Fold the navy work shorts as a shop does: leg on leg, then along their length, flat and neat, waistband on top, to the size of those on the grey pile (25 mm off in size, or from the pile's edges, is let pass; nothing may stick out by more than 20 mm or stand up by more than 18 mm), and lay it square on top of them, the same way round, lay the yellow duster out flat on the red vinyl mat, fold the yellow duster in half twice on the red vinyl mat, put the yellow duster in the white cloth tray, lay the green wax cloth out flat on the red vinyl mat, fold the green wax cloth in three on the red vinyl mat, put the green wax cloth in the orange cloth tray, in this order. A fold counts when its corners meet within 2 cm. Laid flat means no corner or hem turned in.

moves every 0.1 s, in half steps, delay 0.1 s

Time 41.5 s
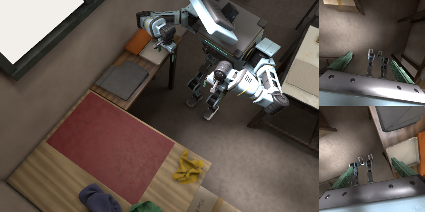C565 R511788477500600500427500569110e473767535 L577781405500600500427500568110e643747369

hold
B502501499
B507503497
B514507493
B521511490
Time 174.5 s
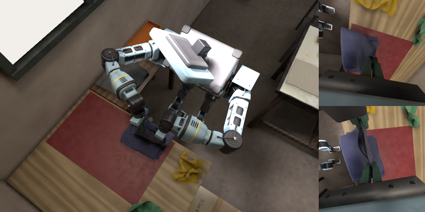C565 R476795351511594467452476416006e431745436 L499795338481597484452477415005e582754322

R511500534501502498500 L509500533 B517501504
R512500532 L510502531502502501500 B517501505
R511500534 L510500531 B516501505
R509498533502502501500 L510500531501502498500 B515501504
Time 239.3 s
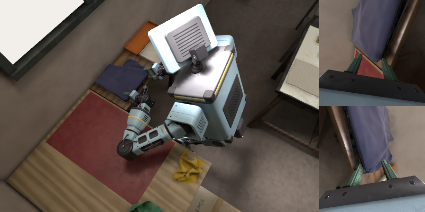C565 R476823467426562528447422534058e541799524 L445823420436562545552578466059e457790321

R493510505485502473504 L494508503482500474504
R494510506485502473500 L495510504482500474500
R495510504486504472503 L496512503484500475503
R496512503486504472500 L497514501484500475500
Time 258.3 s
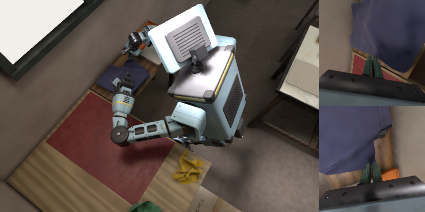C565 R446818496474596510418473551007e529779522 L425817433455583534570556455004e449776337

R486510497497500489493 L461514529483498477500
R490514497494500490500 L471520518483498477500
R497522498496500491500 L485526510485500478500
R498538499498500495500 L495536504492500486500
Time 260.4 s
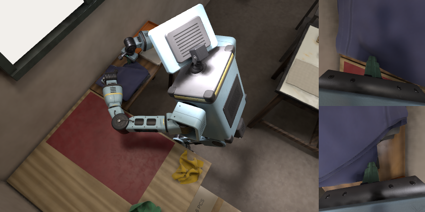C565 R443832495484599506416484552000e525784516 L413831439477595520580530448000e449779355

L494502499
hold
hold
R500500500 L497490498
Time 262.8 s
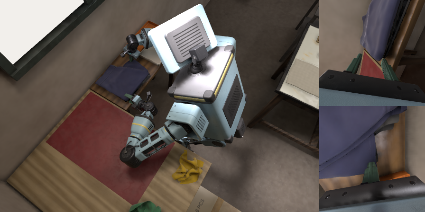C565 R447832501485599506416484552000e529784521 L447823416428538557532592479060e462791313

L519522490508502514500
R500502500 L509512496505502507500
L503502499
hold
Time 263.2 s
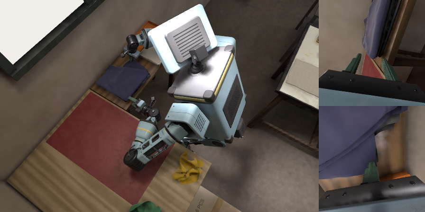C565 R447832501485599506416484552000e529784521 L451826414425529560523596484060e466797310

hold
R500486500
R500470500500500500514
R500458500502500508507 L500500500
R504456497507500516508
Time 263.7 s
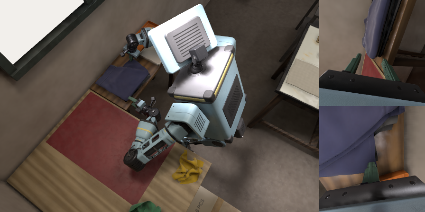C565 R447829501485599506416484552003e528783521 L451826414426529560523596483060e466797310

R512462491511498522500
R522470480512498527514
R533478473511498529500
R541482468511496529507
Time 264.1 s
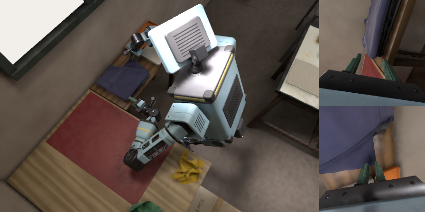C565 R449821499469594513420467550019e534782526 L451826414426529560523596483060e466797310

R546484464511496529500
R548486463511498529507
R547488465514498528500e531508515
R545492465514498528506
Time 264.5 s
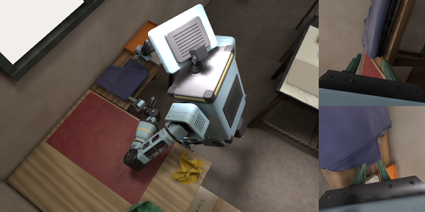C565 R459817491448583520429445544033e543785532 L451826414426529560523596483060e466797310

R539498467514496528500
R535504469515496527506
R535506469515496527500
R535512469515498527507
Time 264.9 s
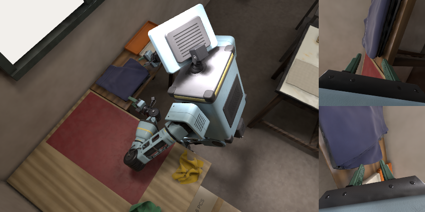C565 R469816484431567526442426535045e548789533 L451826414426529560523596483060e467797310

R535516467517498528500
R536520465517496528506
R536524465516496529500e504540481
R533528466516496529503
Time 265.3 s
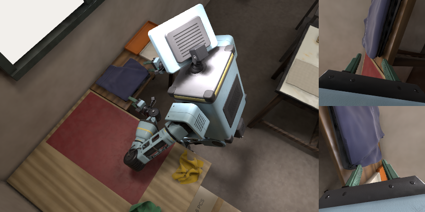C565 R477819477418548531459412525058e550797531 L451826414426529560524596483060e466797310

R527522472512498523500
R522516478509498517500
R510510490
R502504497
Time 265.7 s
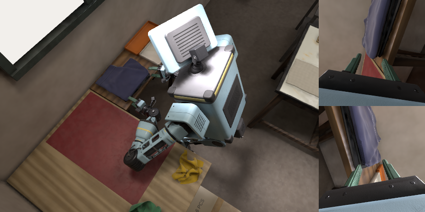C565 R483824470410529533474405516061e551805527 L451826414426529560523596483060e466797310

hold
hold
R487492507497500496496
R472484509495500493489
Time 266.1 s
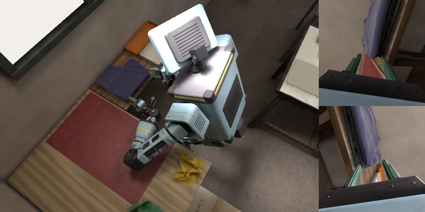C565 R483825470410529533475404515061e551806527 L451826414426529560523596483060e466797310

R455476514492500486500
R446470515489500482492e474458510
R440466517488500480500
R439470519487500479492
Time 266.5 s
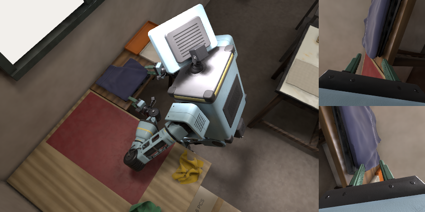C565 R474820473413539531466408521042e548800528 L451826414425529560523596483060e466797310

R437478518487500479500
R433486518486500481495
R430494518487500482500
R430500518490500485495e471476491
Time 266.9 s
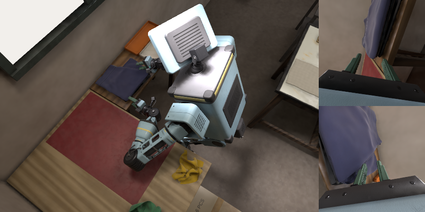C565 R460815477421555527453417530029e542792528 L451826414425529560523596483060e466797310

R431504517492500489500
R431504517494500490495
R428502517494500490500
R427500516494500490496
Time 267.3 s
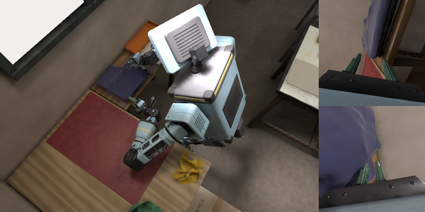C565 R445815480427564523445424535019e535788525 L451826414425529560523596483060e466797310

R429504516494500490500
R429504516494502490495
R429506516494502490500e460478461
R431508517495500488490
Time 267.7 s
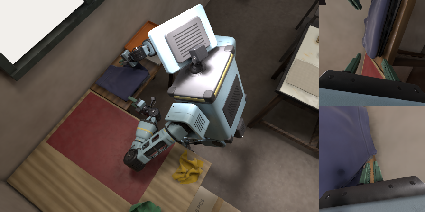C565 R428816484433571520439431539010e527786518 L451826414425529560523596483060e466797310

R434510516493500484500
R442520513490502481500
R463540509
R485562506499500497500
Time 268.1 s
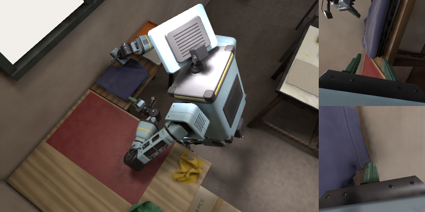C565 R414818487442580516431441543000e517781507 L451826414425529560523596483060e467797310

R498560503
R499540502
R500522500
R500508500
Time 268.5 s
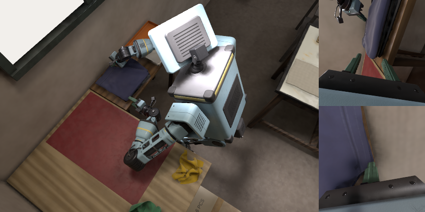C565 R412830488443581516431442543000e516785503 L451826414426529560523596483060e467797310

hold
hold
R501486498
R504466497500500500514
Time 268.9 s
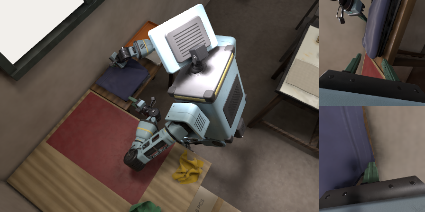C565 R412830488443580516431442543000e516786503 L451826414426529560523596483060e467797310

R510444494500500500507
R519432490501502498512
R536434488e510470531
R552446490501500498511
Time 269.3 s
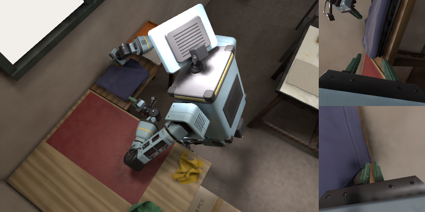C565 R415818486443581517431442543015e517782506 L451826414426529560523596483060e467797310

R563460489499500497500
R569466488499502497507
R575476489
R577482490501500498506
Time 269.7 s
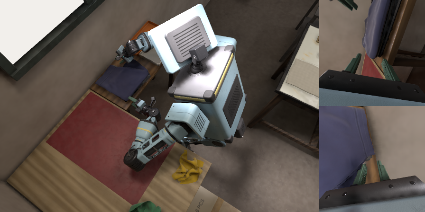C565 R429809484444581517431443544030e522778515 L451826414426529560523596483060e466797310

R578486491
R578488491499502497505e533496535
R578492491
R576496492501500498503
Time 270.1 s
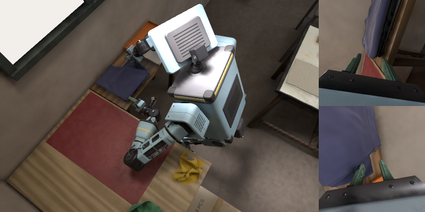C565 R447805482445581518431443544041e530779523 L451826414426529560524596483060e466797310

R561500493
R544500495
R524502495499500497500
hold
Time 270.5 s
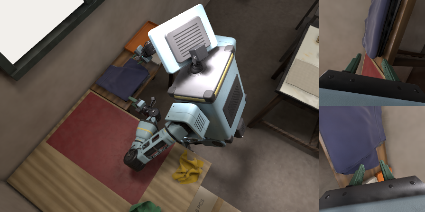C565 R459805480445582518430443544044e536779528 L451826414426529560523596483060e466797310

hold
R500500500
L499498502500500500503
R502500497 L493486508500498500500
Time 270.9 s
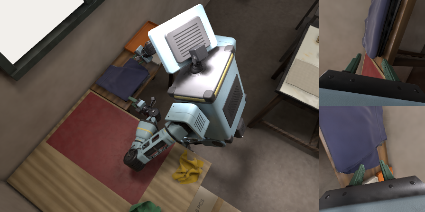C565 R459805480446582518430444544044e536779528 L451826414426529560524596483060e466797310

R501500494502500501505 L485468515501496503492
R501502489503498502500 L472450521499494502500e474482529
R503502486503496504500 L460440523497492496500
R507502488500494504500 L447442516492492486500
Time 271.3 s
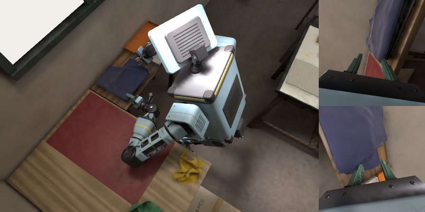C565 R459805478445581519430442542049e535779528 L446818418423529557524596484055e463795313

R508500491500494504500 L442452506488496477500
R506500490500496504500 L446460498485498473500
R504500489502494505500 L460470494484498471500
R504500489502492505505 L485482503487498470500
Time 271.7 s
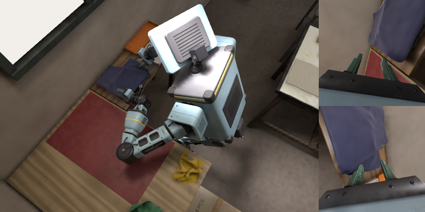C565 R461805476441579516431440540049e536780528 L435808419428546551540589476055e458784315

R504502489502494505500 L507490513490500469500e484466525
R502502488503494506500 L523496529488500468500
R502500488503492506500 L531498538490502469500
R500502491502494505500 L531500538491502475500
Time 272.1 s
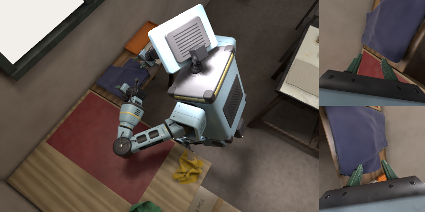C565 R462805473437576515431436535054e537781529 L437806423441566547559575469055e454776321

R499502493500496504500 L525502533494500483500
L514500519498500492500
R501500498 L505500507499500497500
hold
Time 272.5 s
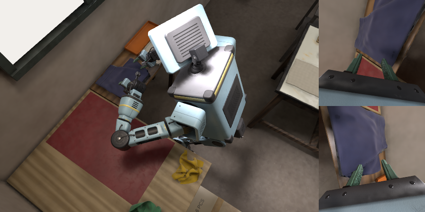C565 R462806472434574513432434533054e537782529 L441806429449574544567566467055e451775330

hold
hold
B499499504
B497498510
L501500498 B495498517
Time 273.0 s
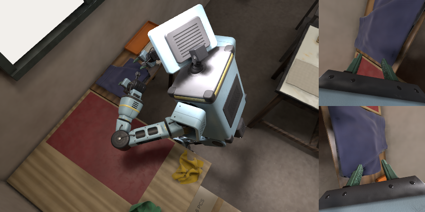C565 R461806471434574513432434532054e537782529 L441806428449574544567566467055e451775330

B493497524
B491496531
B490494538
B488493545
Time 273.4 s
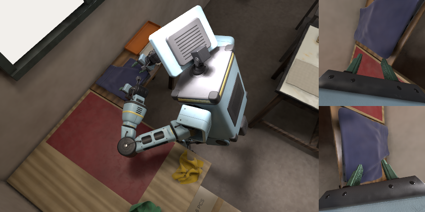C565 R460806462433574507430434527054e531782526 L443806417445574539570566473055e460775321

B486493550
B484492556
B483491561
B483490565
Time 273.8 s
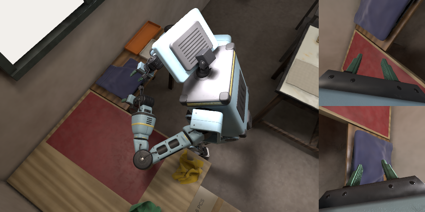C565 R458806443433574496426434515054e519782518 L449806396440574530573566484055e480775305

B482489569
B480488574
B479488577
B478488579
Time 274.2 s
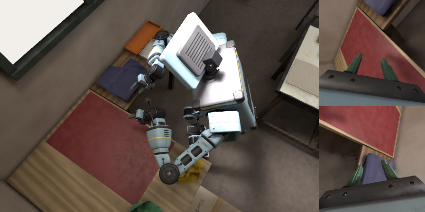C565 R461806418435574482425434499054e505782505 L462806370434574516575566500055e511775289

B478488581
B478487582
B478487583
B478487583
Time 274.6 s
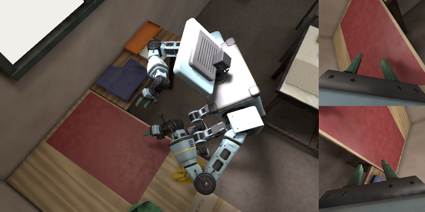C565 R472806391442574467427434480054e492782486 L485806345432574500572566519055e552775278

B478487582
B478488581
B478488580
B479488577
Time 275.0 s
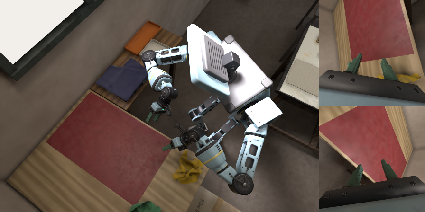C565 R488806367452574453435434462054e484782464 L513806325435574483565566536055e594775277

B480489573
B481489570
B482490566
B483491562
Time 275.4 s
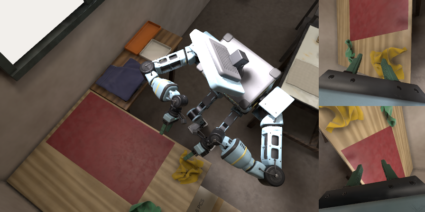C565 R508806350464574444445434449054e482782443 L541806315440574469556566550055e632775286

B485492556
B486492551
B488493545
B489494539
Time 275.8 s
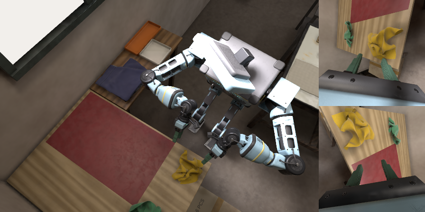C565 R525806340474574438454434440054e484782427 L563806311446574459546566559055e659775299

B491496532
B493497526
B495497519
B497498511
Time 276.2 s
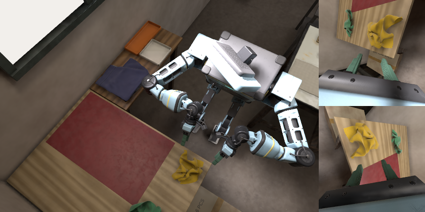C565 R535806335480574436460434436054e486782417 L576806310450574454541566563055e673775308

hold
hold
hold
R494510503502496501503 L496510507498500499505
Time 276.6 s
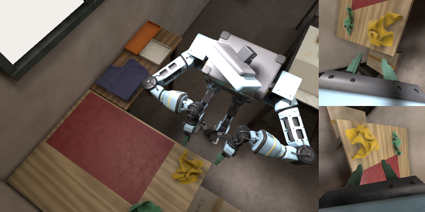C565 R536806335480574436461434436054e487782416 L577806310451574454540566563055e676775310

R489522508501490503507 L490524513499500497506
R484536512502482505500 L486538517498498495500
R483546514503478506505 L482548520497498494504
R484552512503476506500 L481554522497498494500
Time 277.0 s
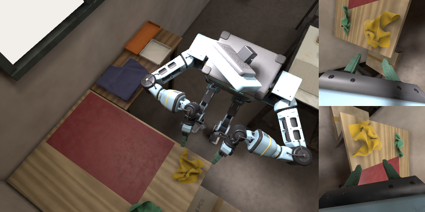C565 R533811337484575435469434432066e485784420 L575812313453574452541566563065e672778310

R488554509503474506506 L482556520497498494505
R493556508503474506500 L484554516497498494500
R499558506503472506505 L485556515498498492504
R503560504503472506500 L487558511498498492500e471522507
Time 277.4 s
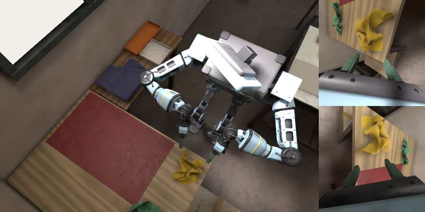C565 R531824339493576435487435425077e482787429 L571824317458576450544565562074e664785311

R503560502503476506500 L489558508497498494500
R511560497503484504500 L488554505
R516558493 L488550500
R524556490 L489550496
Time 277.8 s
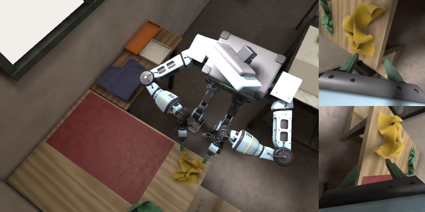C565 R533837339500577436501436423077e482791432 L568836319461576448546564561074e659790313

R527550488e518528480 L492550493
R526538490 L493542496
R520526493 L495530497
R509512496 L498516499
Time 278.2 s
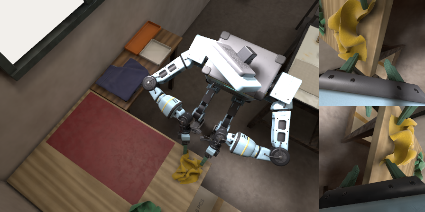C565 R538847336500577436500436423077e486798429 L566846317461576448546564561074e658796315

hold
hold
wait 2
R500504504500504500497 L503504502501500498503
R501504507499508502492 L505502503500500500494
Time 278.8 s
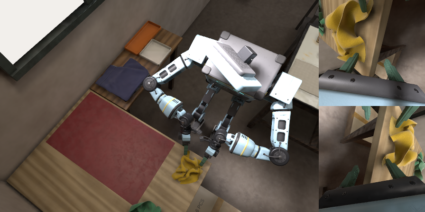C565 R539847336500576435500435424078e487799428 L566847317461576448545565561075e658797315

R499504511499510502500 L506500506497500501500
R497506514497514501495 L507498508496500503486
R496504516497516501500 L508502511496500503500
R496504516497516501495 L509504509496500503496e504500500
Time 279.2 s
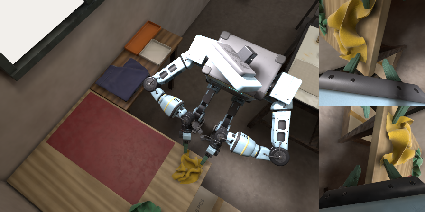C565 R539847337495574433495432426066e488801429 L567847318460574446544567559064e658797316

R496504516497516501500 L509504509496500503500
R496504516497518501495 L510504510496500503495
R496504516496518503500 L510502510
R496504516496516503494 L510504510497500501495
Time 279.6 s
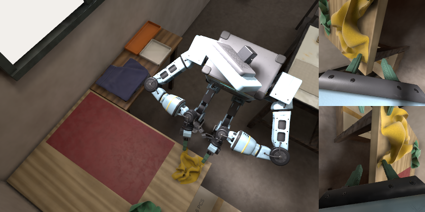C565 R538846340486571431486429431057e489804431 L568846320457570443542571556057e660798316

R496504516497516501500 L509504509496500503500
R496506516497516501497 L509504509496500503497
R495504513499514502500 L508504507
R496504511500510500500 L506504506500500500500
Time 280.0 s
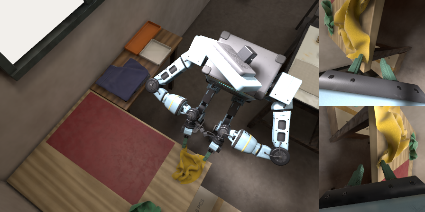C565 R538846343477567429479426436050e491808431 L570846322455567441540574554050e661799316

R496504507500506500500
L503504502
R499504502
L502504501
